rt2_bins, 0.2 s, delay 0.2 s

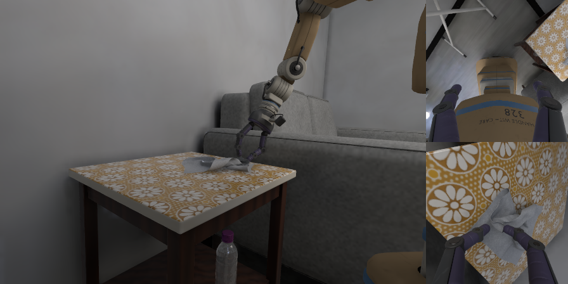R 224 -579 537, 46 18 -87, 81 31 49, 23, tips 0 -21 146, 0 19 147. L 284 -10 919, 0 0 -100, 0 -100 0, 126, tips 0 75 146, 0 -74 147. Camera 386 98 650, -9 -99 -11, -100 9 3

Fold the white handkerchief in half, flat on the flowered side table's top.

0 128 128 134 126 133 128 206 128 128 128 128 128 128 128 128 128 128 128 128 0 128 128 128 128 128 128
